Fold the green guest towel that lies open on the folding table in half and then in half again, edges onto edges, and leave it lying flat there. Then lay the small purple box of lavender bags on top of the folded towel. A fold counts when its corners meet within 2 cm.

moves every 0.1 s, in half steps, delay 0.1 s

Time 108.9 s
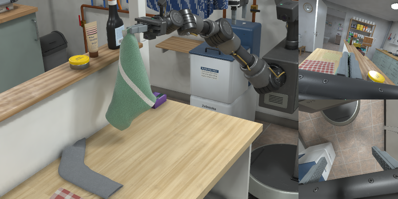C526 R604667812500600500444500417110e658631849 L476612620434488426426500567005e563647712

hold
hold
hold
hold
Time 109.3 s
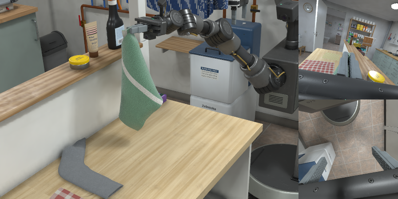C526 R604667812500600500444500417110e658631849 L476612620434488426426500567005e563647712

hold
hold
hold
hold
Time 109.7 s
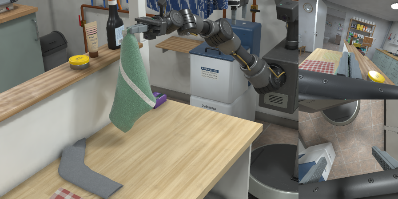C526 R604667812500600500444500417110e658631849 L476612620434488426426500567005e563647712

hold
hold
hold
hold
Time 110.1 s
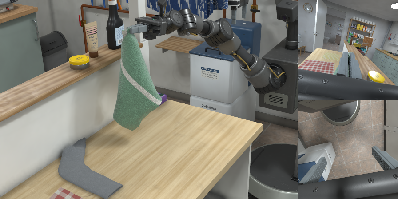C526 R604667812500600500444500417110e658631849 L476612620434488426426500567005e563647712

hold
hold
hold
hold
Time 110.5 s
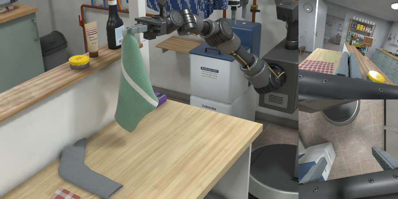C526 R604667812500600500444500417110e658631849 L476612620434488426426500567005e563647712

hold
hold
hold
hold
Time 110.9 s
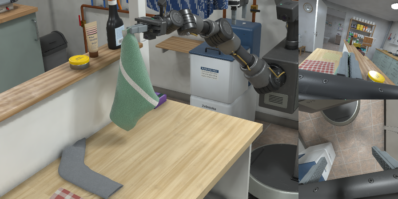C526 R604667812500600500444500417110e658631849 L476612620434488426426500567005e563647712

hold
hold
hold
hold
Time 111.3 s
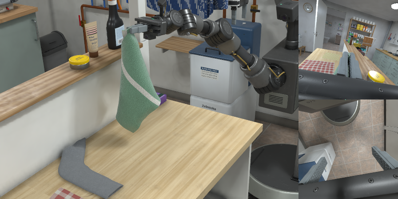C526 R604667812500600500444500417110e658631849 L476612620434488426426500567005e563647712

hold
hold
hold
hold
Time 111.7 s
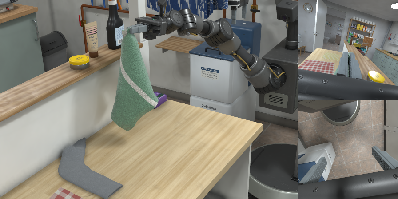C526 R604667812500600500444500417110e658631849 L476612620434488426426500567005e563647712

hold
hold
hold
hold
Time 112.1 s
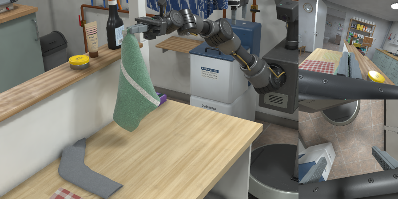C526 R604667812500600500444500417110e658631849 L476612620434488426426500567005e563647712

hold
hold
hold
hold
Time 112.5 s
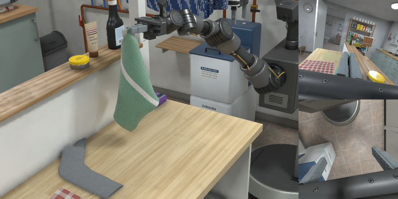C526 R604667812500600500444500417110e658631849 L476612620434488426426500567005e563647712

hold
hold
hold
hold
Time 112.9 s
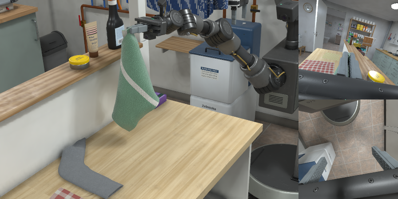C526 R604667812500600500444500417110e658631849 L476612620434488426426500567005e563647712

hold
hold
hold
hold
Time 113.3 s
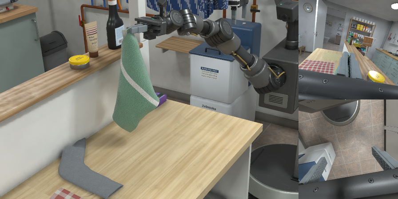C526 R604667812500600500444500417110e658631849 L476612620434488426426500567005e563647712

hold
hold
hold
hold
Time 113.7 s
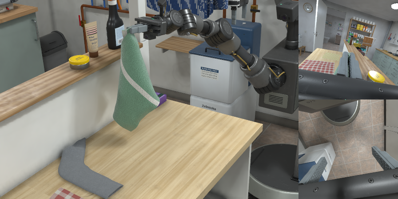C526 R604667812500600500444500417110e658631849 L476612620434488426426500567005e563647712

hold
hold
hold
hold
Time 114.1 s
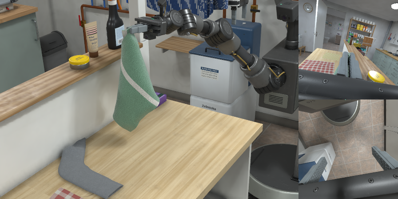C526 R604667812500600500444500417110e658631849 L476612620434488426426500567005e563647712

hold
hold
hold
hold
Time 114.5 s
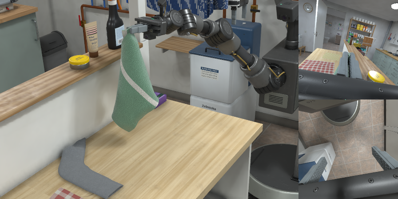C526 R604667812500600500444500417110e658631849 L476612620434488426426500567005e563647712

hold
hold
hold
hold
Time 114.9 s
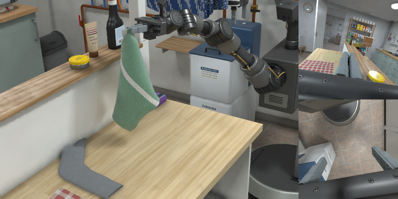C526 R604667812500600500444500417110e658631849 L476612620434488426426500567005e563647712

hold
hold
hold
hold
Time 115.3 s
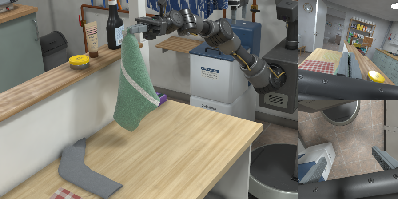C526 R604667812500600500444500417110e658631849 L476612620434488426426500567005e563647712

hold
hold
hold
hold
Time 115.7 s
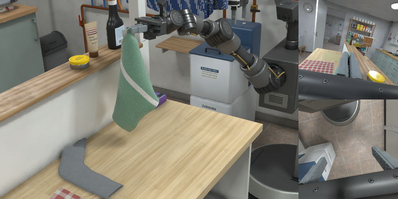C526 R604667812500600500444500417110e658631849 L476612620434488426426500567005e563647712

hold
hold
hold
hold
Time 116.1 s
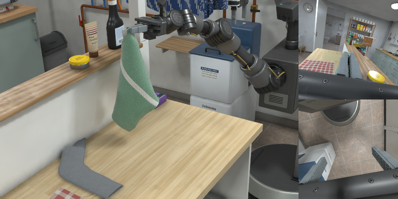C526 R604667812500600500444500417110e658631849 L476612620434488426426500567005e563647712

hold
hold
hold
hold
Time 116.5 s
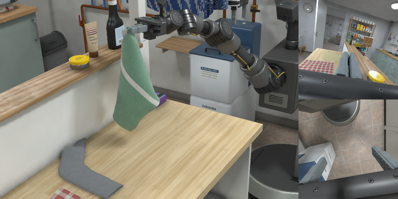C526 R604667812500600500444500417110e658631849 L476612620434488426426500567005e563647712

hold
hold
hold
hold
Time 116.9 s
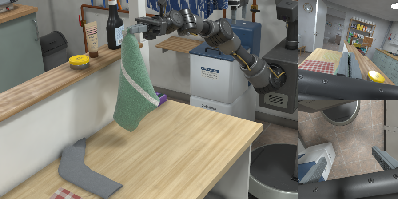C526 R604667812500600500444500417110e658631849 L476612620434488426426500567005e563647712

hold
L502502501502498499500
L507512502509492494500
L511524503515484488500
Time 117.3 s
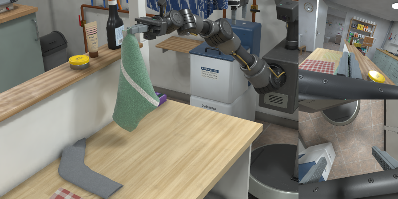C526 R604667811500600500444500417110e658631849 L476613620435491424424499565005e563647712

L516530504519480485500
L518534505522478484500
L519534507523478485500
L521536507524476487500
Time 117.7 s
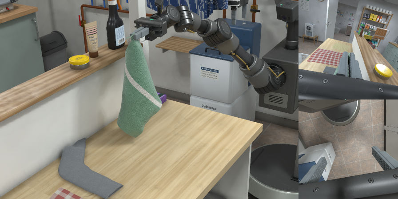C526 R604667812500600500444500417110e658631849 L479620621447509416415499553005e562648713

L527536507521472492500
L531534506520470499500
L531534508520470505500
L533534508521470507500
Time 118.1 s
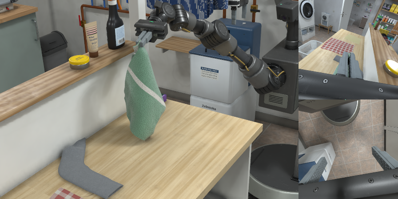C526 R604667812500600500444500417110e658631849 L485627622465523409406494535005e559651715

L534534509519470507500
L534534509518470505500
L532532510518470505500
L527528507516474506500
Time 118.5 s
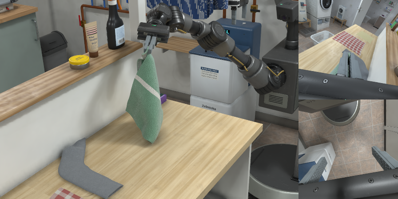C526 R604667812500600500444500417110e658631849 L491634624480533408402487516005e557652716

L518518504509484504500
hold
hold
hold
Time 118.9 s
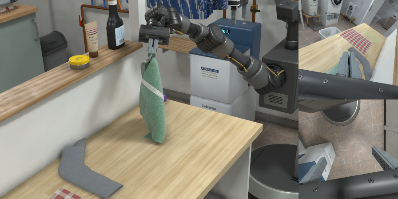C526 R604667812500600500444500417110e658631849 L494637625488538408401484506005e555654715

hold
hold
hold
hold
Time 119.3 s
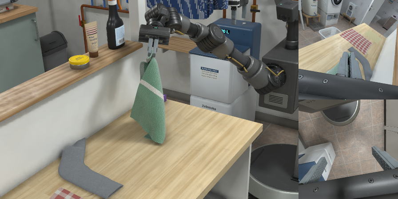C526 R604667812500600500444500417110e658631849 L494637625488538408401484506005e555654715

hold
hold
hold
hold
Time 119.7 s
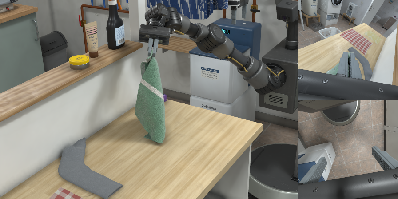C526 R604667812500600500444500417110e658631849 L494637625488538408401484506005e555654715

hold
hold
hold
hold
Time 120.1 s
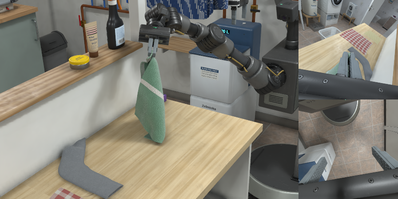C526 R604667812500600500444500417110e658631849 L494637625488538408401484506005e555654715

hold
hold
hold
hold
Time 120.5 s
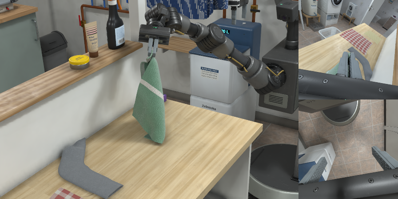C526 R604667812500600500444500417110e658631849 L494637625488538408401484506005e555654715

hold
hold
hold
hold
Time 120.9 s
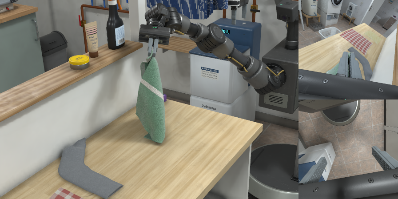C526 R604667812500600500444500417110e658631849 L494637625488538408401484506005e555654715

hold
hold
hold
hold
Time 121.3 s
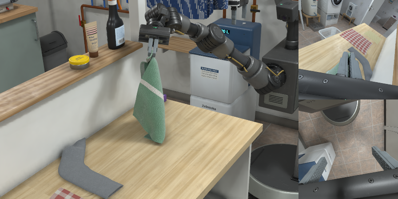C526 R604667812500600500444500417110e658631849 L494637625488538408401484506005e555654715

hold
hold
hold
hold
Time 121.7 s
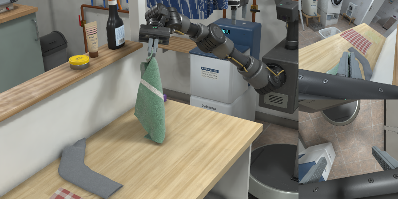C526 R604667812500600500444500417110e658631849 L494637625488538408401484506005e555654715

hold
hold
hold
hold
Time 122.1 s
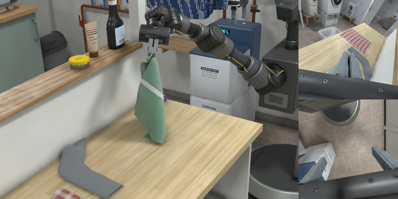C526 R604667812500600500444500417110e658631849 L494637625488538408401484506005e555654715

hold
hold
hold
hold
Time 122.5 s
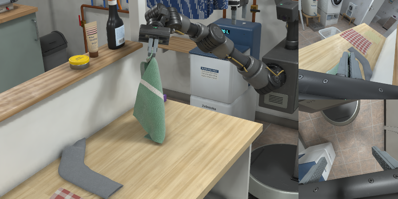C526 R604667812500600500444500417110e658631849 L494637625488538408401484506005e555654715

hold
hold
hold
hold
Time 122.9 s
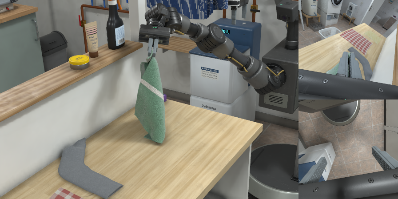C526 R604667812500600500444500417110e658631849 L494637625488538408401484506005e555654715

hold
hold
hold
hold
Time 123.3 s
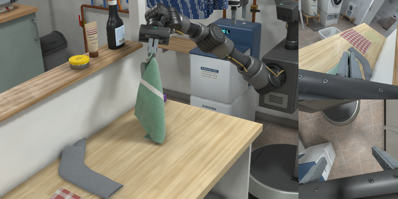C526 R604667812500600500444500417110e658631849 L494637625488538408401484506005e555654715

hold
hold
hold
hold
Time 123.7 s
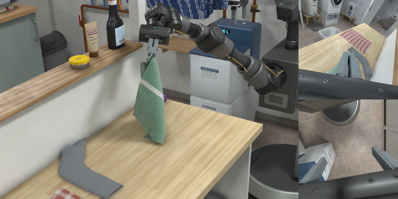C526 R604667812500600500444500417110e658631849 L494637625488538408401484506005e555654715

hold
hold
hold
hold
